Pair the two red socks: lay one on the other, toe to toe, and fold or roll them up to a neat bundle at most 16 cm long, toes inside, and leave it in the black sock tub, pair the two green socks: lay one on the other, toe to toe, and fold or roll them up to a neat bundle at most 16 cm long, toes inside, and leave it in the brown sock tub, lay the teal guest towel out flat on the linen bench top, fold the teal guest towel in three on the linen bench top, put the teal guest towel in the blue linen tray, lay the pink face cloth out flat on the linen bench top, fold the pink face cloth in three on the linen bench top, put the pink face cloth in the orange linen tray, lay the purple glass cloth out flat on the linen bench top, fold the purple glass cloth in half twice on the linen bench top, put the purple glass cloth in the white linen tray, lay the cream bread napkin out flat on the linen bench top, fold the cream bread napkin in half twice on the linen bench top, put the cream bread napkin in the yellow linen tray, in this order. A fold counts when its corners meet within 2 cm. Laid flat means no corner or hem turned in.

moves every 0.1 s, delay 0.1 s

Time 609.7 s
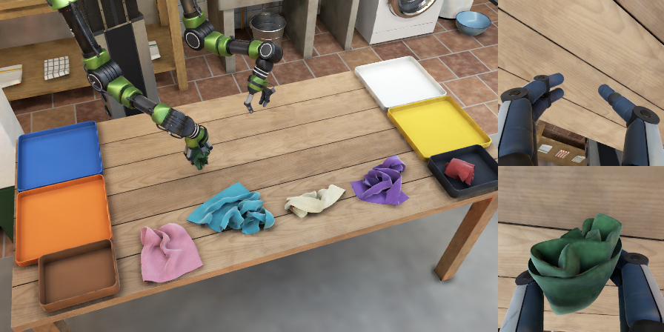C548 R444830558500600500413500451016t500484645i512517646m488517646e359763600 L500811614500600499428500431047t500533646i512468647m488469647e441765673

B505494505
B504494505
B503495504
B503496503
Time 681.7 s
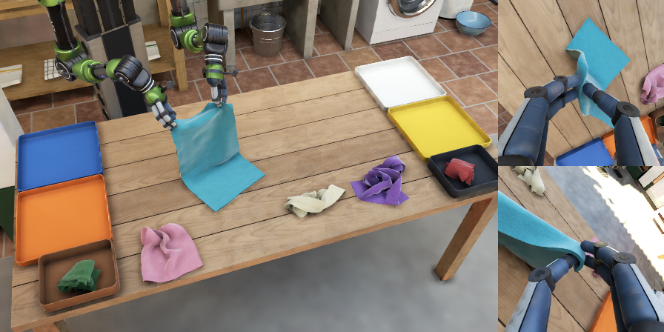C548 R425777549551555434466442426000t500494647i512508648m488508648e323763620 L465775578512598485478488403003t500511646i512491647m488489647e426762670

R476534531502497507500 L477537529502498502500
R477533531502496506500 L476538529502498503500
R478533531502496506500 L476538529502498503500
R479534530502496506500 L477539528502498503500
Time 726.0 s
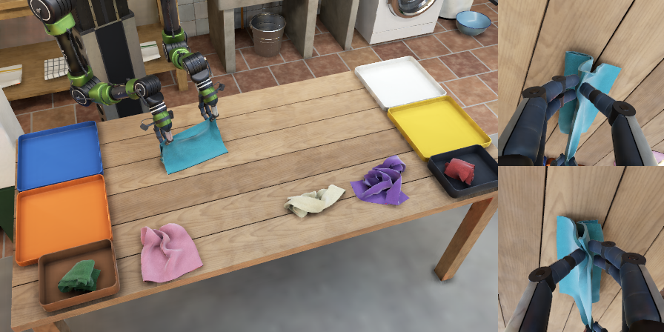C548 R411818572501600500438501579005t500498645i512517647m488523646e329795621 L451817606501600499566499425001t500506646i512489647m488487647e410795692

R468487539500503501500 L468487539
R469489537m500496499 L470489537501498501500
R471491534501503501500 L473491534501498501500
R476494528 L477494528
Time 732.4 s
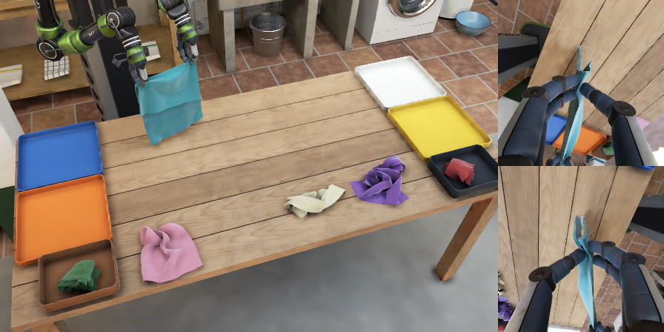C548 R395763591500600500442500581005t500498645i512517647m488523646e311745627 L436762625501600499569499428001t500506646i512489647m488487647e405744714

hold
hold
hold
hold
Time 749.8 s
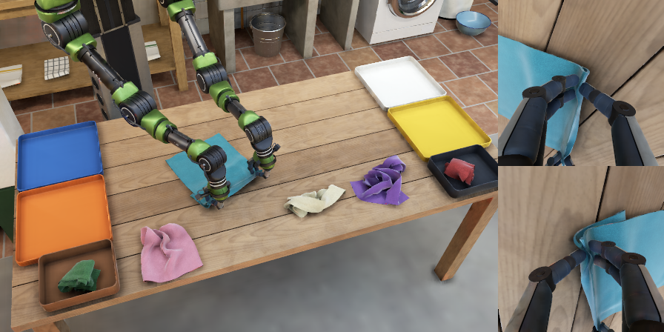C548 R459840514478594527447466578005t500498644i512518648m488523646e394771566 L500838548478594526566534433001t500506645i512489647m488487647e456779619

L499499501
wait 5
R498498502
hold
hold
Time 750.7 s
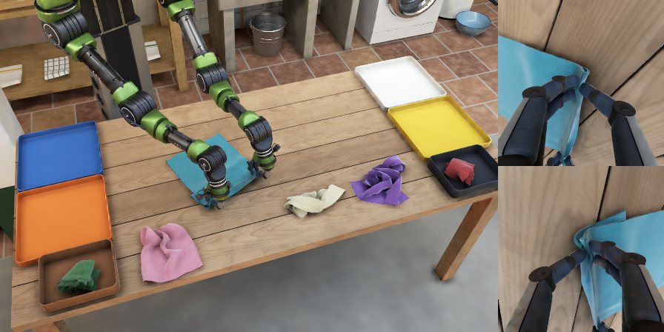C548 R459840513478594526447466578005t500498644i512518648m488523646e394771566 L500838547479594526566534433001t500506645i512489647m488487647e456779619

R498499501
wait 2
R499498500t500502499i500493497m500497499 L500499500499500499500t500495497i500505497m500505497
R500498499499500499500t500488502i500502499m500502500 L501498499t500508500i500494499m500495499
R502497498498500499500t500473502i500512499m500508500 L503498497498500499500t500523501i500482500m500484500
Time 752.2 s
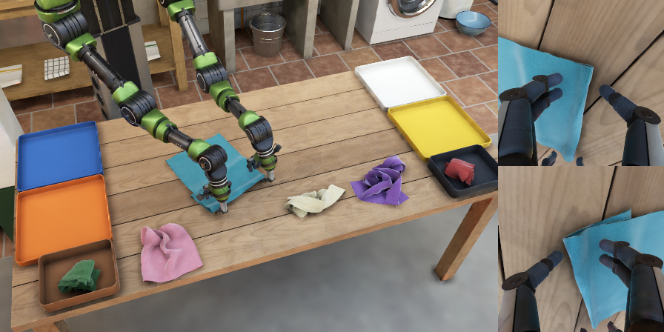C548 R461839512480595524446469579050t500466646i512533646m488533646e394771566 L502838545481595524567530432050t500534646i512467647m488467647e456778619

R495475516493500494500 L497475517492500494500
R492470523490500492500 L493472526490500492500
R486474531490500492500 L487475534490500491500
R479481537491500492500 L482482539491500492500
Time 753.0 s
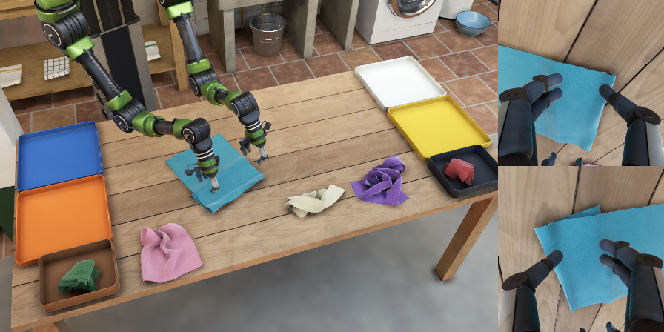C548 R453828527494600507443491582050t500466646i512533646m488533646e378796583 L495827561494600507570509429050t500534646i512467647m488467647e444800640

R469498535496500496500 L469498535496501496500
R471498531496500497500 L470499531496500497500
R476499525497499498500 L474499524497500498500
R481500519 L480499518
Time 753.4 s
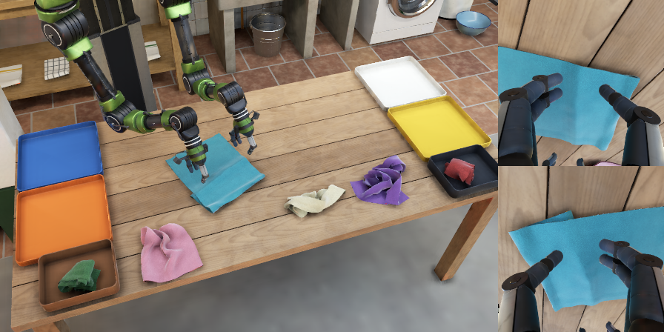C548 R444827538499600502442498582050t500466646i512533646m488533646e366805593 L486826572499600501569501428050t500534646i512467647m488467647e435808652

R488500511499500499500 L488499511499500499500
R493500506 L494499506
hold
hold
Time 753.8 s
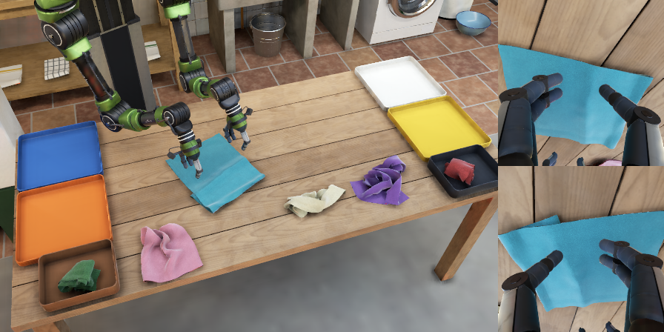C548 R439827542500600500442500582050t500466646i512533646m488533646e361808597 L481826577501600499569499428050t500534646i512467647m488467647e431810657

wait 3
R500500500
R501500500
hold
hold
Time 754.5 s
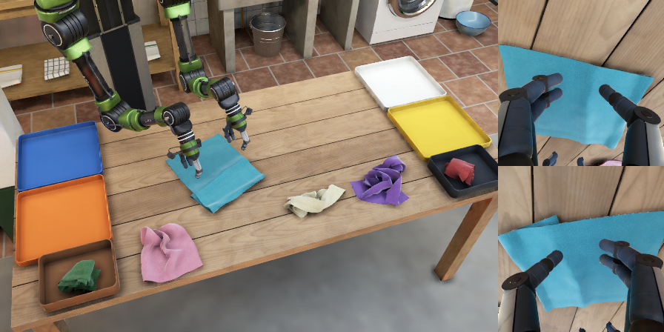C548 R439827542500600500442500582050t500466646i512533646m488533646e361808597 L480826577501600499569499428050t500534646i512467647m488467647e431810658

hold
R496503502500499500500 L497504500
R494508503499498500500 L496509500499500499500
R491514504499498499500 L494517500
R490519505498497498500 L493522500498500498500
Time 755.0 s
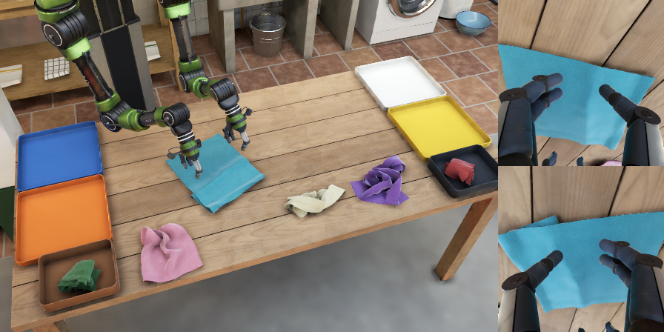C548 R439828543500600500442500581050t500466646i512533646m488533646e360808597 L480827577501600499569499428050t500534646i512467647m488467647e431810658

R491523504498497498500 L493526500
R493525503498497498500 L494527500498500498500
R495526502498497499500 L496528501
R497526502 L498527501
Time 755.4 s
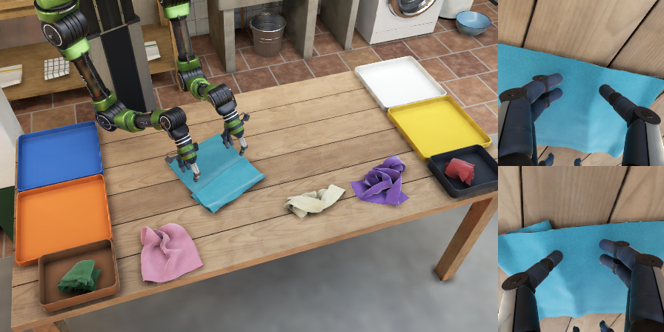C548 R436835544502600498439503579050t500466646i512533646m488533646e355810600 L478835576503600497569496428050t500534646i512467647m488467647e428812662

R498523502 L499523501
R499517501 L499517501
R499510501 L499510500
hold
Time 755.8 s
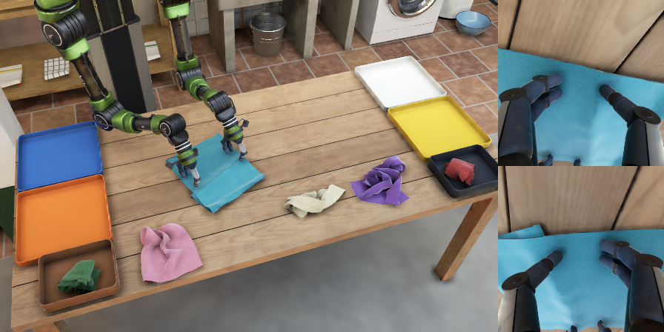C548 R436843544502600497438504578050t500466646i512533646m488533646e352811602 L478843576503600497569496428050t500534646i512467647m488467647e427812665

hold
hold
R500501500m500501501
L499502501500500500500
hold
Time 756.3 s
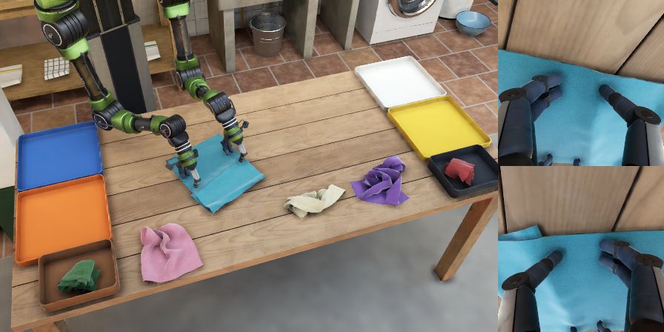C548 R435844544502600497438504578050t500466646i512533646m488533646e351811602 L478843576504600496569495428050t500534645i512467647m488467647e427812665

Ri500501501 Lt500501500
Rt500505500i500497501m500496501 Lt500496500i500504500m500505500
Ri500495500m500495500 Li500505500
Rt500506500m500495500 Lt500495500m500505500
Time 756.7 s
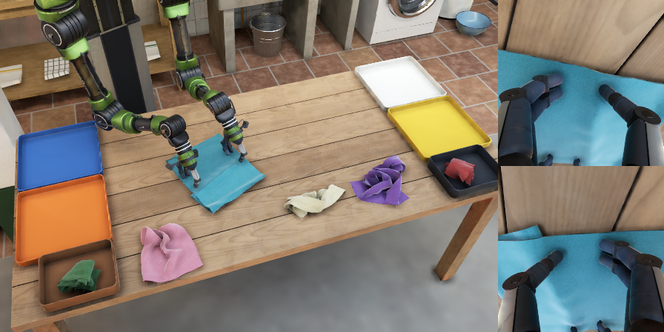C548 R435844544502600497438504578047t500468646i512532647m488532647e352811602 L478843576504600496569494428048t500533645i512468647m488468647e426813666

Rt500506500i500495500m500494500 Lt500495500i500505500m500505500
Rt500506500i500495500m500494500 Li500505500m500505500
R499500501t500506500 L499501501t500495500i500505500m500505500
Rt500506500i500495500m500494500 Li500505500m500505500
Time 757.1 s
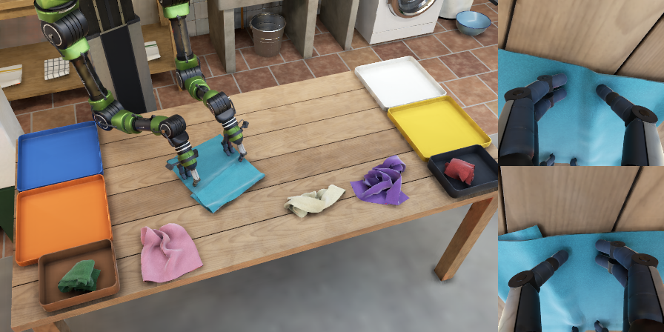C548 R435844544502600497438504578035t500475646i512527646m488526647e352811602 L478843576504600496569494428039t500529645i512474647m488473647e426813666

Rt500506500i500495500m500494500 Lt500495500i500505500m500505500
Rt500506500 Lt500495500i500505500m500506500
Rt500506500i500496501m500494500 Li500505500m500506500
Rt500506500i500496501m500494500 L499502501t500495500i500505500m500506500
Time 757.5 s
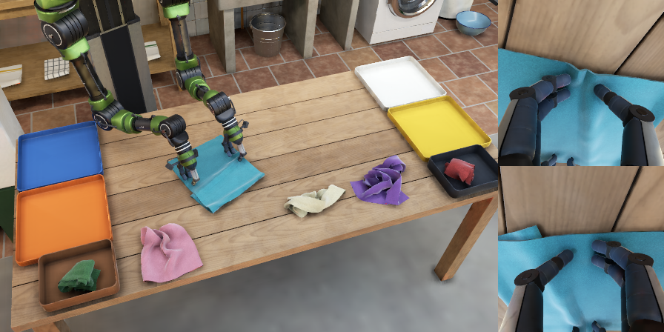C548 R435844544502600497438504578023t500482646i512523646m488521647e351811602 L478843576504600496569494428030t500526645i512478647m488479647e426813665

Rt500506500i500495500m500494500 Lt500495500i500505500m500506500
Rt500506500i500494500m500494500 Lt500495500i500505500m500506500
Rt500506500i500494500m500494500 Lt500501500i500506500m500506500
Rt500506500i500494500m500494500 Lt500501500i500506500m500506500
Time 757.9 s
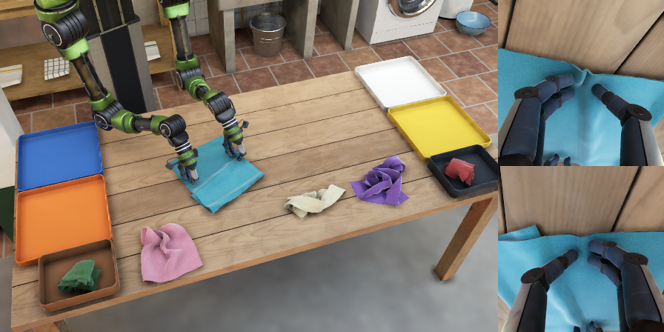C548 R435844544502600497438504578011t500489646i512517647m488515647e351811602 L478843576504600496569494428022t500523646i512483647m488485647e426812665

Rt500507500i500494500m500494500 Li500506500m500506500
Rt500507499i500494499m500494499 Li500506500m500506500
Rt500506499i500494499m500493499 Li500506499m500507499
Ri500494500m500493499 Li500506499m500507499
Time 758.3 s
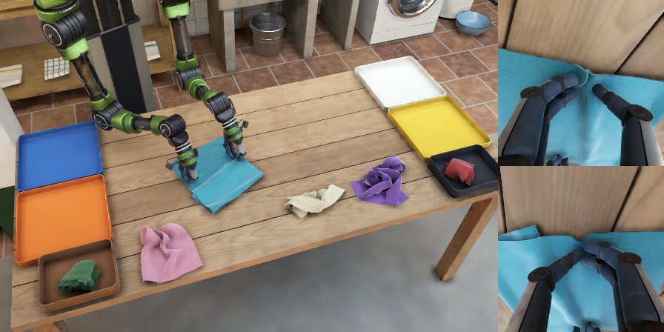C548 R435844544502600497438504578000t500495646i512511647m488510647e351811602 L478843576504600496569494428017t500524646i512489647m488491647e426812665

Li500506500m500506499
Ri500495500m500493499 Li500505500m500506500
Ri500494499m500493499 Li500505500
Ri500493499m500493499 Li500506499
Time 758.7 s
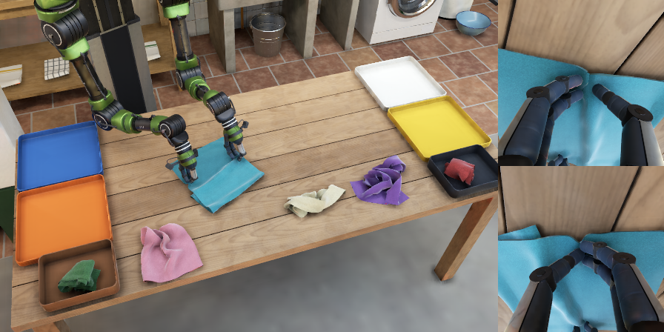C548 R435844544503600497438504578000t500496646i512507647m488507648e351812602 L478843576504600496569494428012t500524645i512494647m488498647e426813665

Ri500498499m500496498 Lt500498500i500503499m500502499
Rt500507497i500496498m500494497 Lt500494499i500505498m500504498
Rt500511495i500494497m500491496 Lt500491498i500506497m500506497
Ri500493497
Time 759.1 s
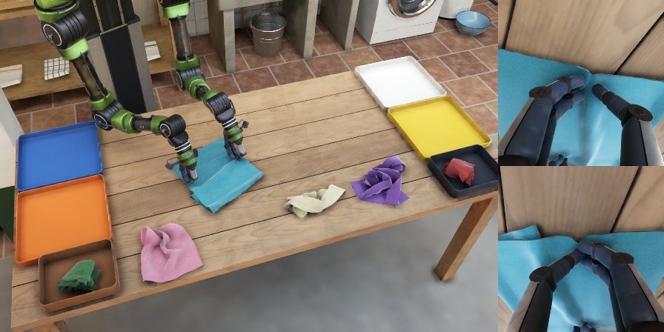C548 R435844544503600497438504578000t500496646i512505647m488506648e351812602 L478843576504600496569494428008t500523645i512496647m488501646e426813665

hold
Lt500494498i500505498
hold
Rt500504497i500498498m500496497
R500498500t500487500i500512500m500511499
R500496500t500471500i500526500m500525499
R500495500i500523500m500523500
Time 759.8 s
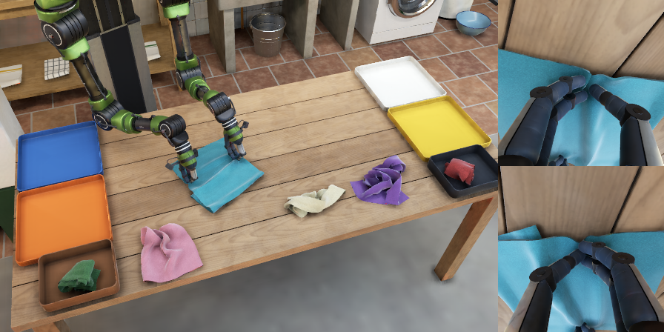C548 R435844544502600497438504578000t500496645i512506646m488506647e351812602 L478843576504600496569494428002t500520644i512498646m488503645e426813665

R499495501t500476500i500522500m500522500
hold
hold
hold
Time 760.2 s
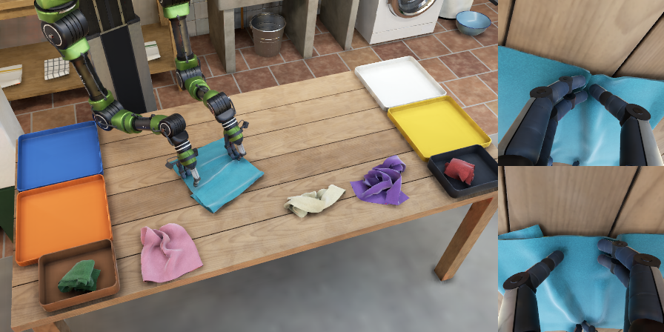C548 R435842544503600497438504578050t500465646i512533647m488532647e352811602 L478843576504600496569494428002t500520644i512498646m488503645e426813665

hold
hold
R501502500
R502504500501500500500
R504506500502500501500
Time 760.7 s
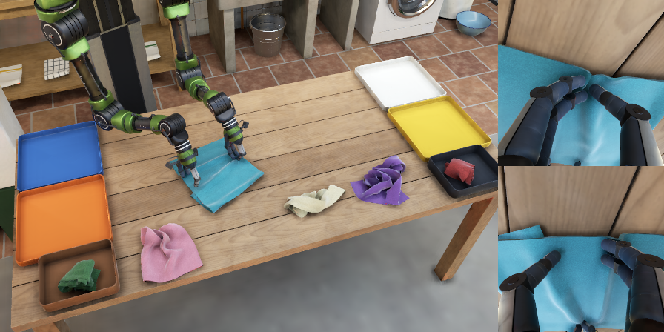C548 R435843544502600497438504578055t500463646i512535647m488535647e352811602 L478843576504600496569494428002t500520644i512498646m488503645e426813665

R504506500
R503505500
R501503500
hold
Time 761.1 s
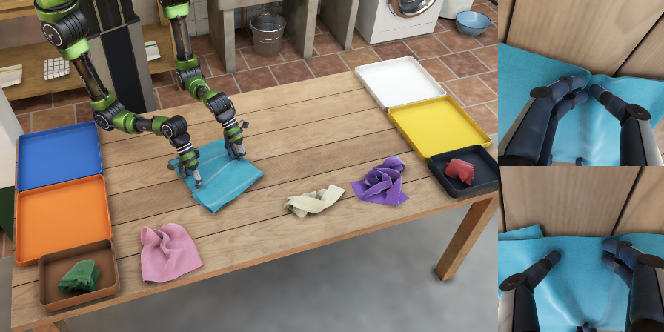C548 R437844544501600498438502578056t500463646i512536646m488536646e353811601 L478843576504600496569494428002t500520644i512498646m488503645e426812665

hold
Rt500505499i500495500m500495500
Rt500505500
Rt500505500
Rt500505500i500495500m500495500
Rt500505500
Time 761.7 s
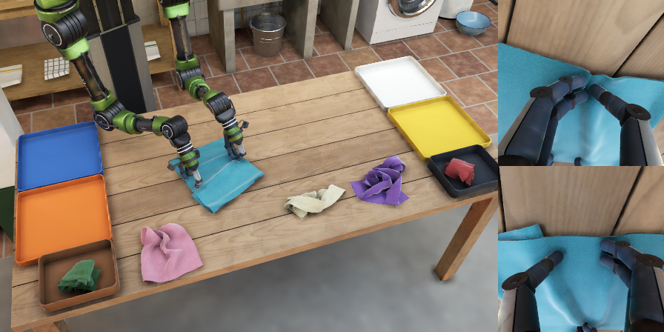C548 R437844544501600499438502578049t500467646i512533646m488533646e353811601 L478843576504600496569494428002t500520644i512498646m488503645e426812665

Rt500505500i500495500m500495500
Rt500505500
Rt500505500i500496500m500495500
Rt500505500i500496500
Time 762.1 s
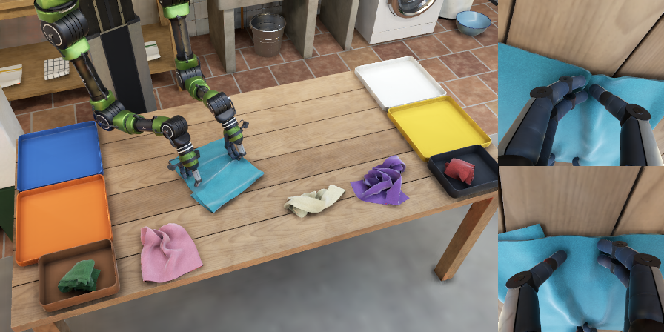C548 R437844544501600499438502578040t500472646i512530646m488530646e353811601 L478843576504600496569494428002t500520644i512498646m488503645e426812665

Rt500505500i500496500m500496500
Rt500505500i500496500m500496500
Rt500505500i500496501m500496501
Rt500506500i500496501m500496501
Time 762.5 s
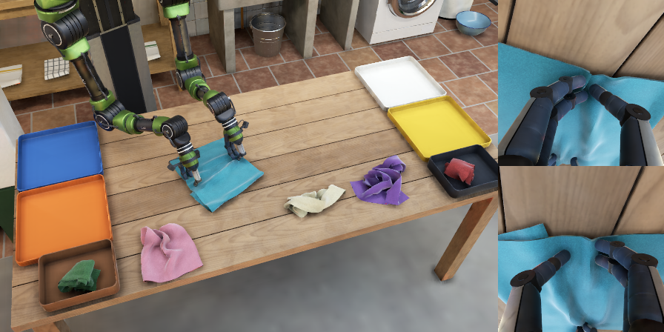C548 R437844544501600499438502578032t500477646i512527646m488526646e353811601 L478843576504600496569494428002t500520644i512498646m488503645e426812665

Rt500506499i500496500m500495500
Rt500506500i500494500m500494500
Rt500506500m500494500
Rt500505500i500495500m500494500
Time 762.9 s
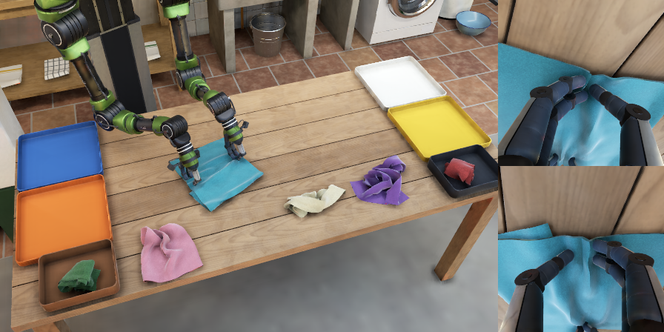C548 R437844544502600499438502578024t500482646i512523647m488523647e353811601 L478843576504600496569494428002t500520644i512498646m488503645e426812665

Rt500506500i500495500m500494500
Rt500507499i500495500m500494499
Rt500506499i500496500m500494499
Rt500506499i500495500m500495500
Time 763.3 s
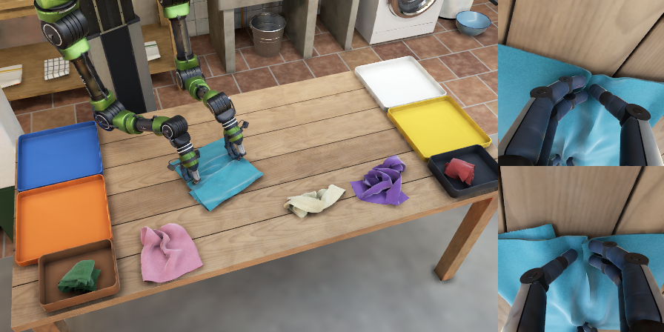C548 R437844544502600498438502578012t500488646i512518646m488516647e353811601 L478843576504600496569494428002t500520644i512498646m488503645e426812665

Rt500501500m500495500
Ri500495500m500494500
Ri500494499m500493499 L499501501
R499502500m500496499 L499500501
R499501500i500494499m500499499 L499499501
Ri500494500m500499499
L499499501
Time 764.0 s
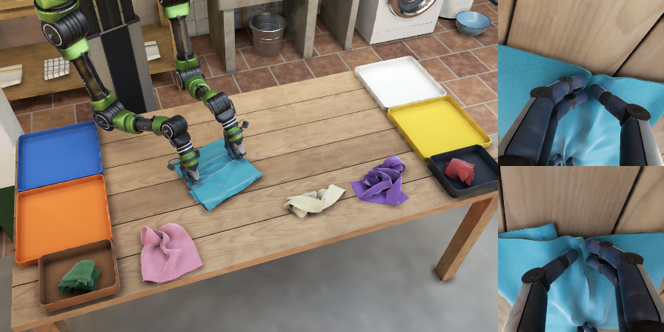C548 R437844544502600499438502578009t500488646i512514647m488514647e353811601 L478843576504600496569494428001t500519644i512498646m488503645e426812665

R499500500t500505498i500497499m500496499 L499498501
Rt500508497i500495497m500493498
Rt500511496i500493497m500492498
Rm500492497 Li500504498m500502499
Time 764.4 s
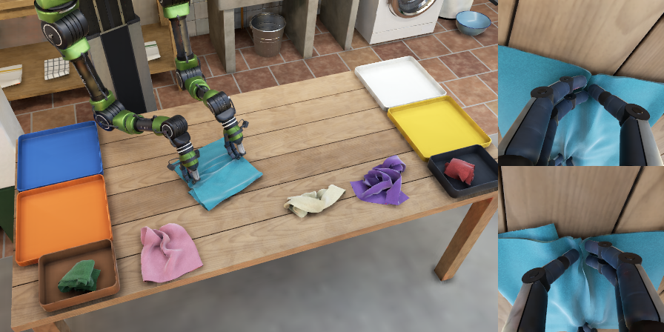C548 R437844544502600499438502578006t500490646i512513647m488513647e353811601 L478843576504600496569495428000t500518644i512499646m488504645e426813665

hold
R500499500 L500498499
R502495498 L502494498
R504490496t500507497 L504489496
R505483494 L505482494
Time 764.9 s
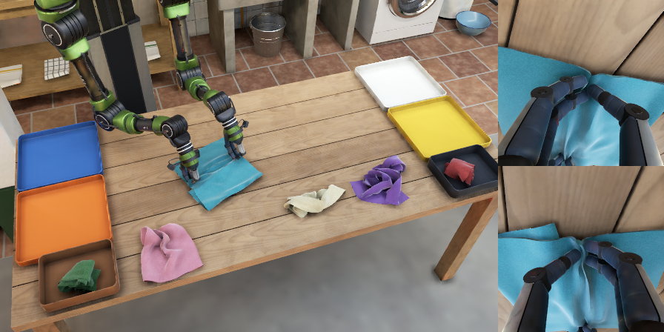C548 R437843544502600498438502578004t500491645i512513647m488512647e354811601 L478842576504600496569495428000t500517643i512499646m488505644e427812665

R505479493 L505479493
R505477493 L505478494t500498500i500503499
R504480494 L505480494
R503484495 L504484496
